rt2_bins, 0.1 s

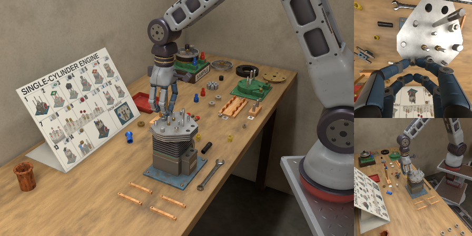R 744 -247 187, 4 7 -100, 46 88 8, 12, tips 18 -14 144, 18 14 145, -18 7 144, -18 -7 143. Base. Camera 752 757 761, -4 -85 -52, -100 5 0

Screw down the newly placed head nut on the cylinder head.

0 129 129 128 128 128 145 255 128 129 128 128 127 128 128 128 128 128 128 128 128 128 128
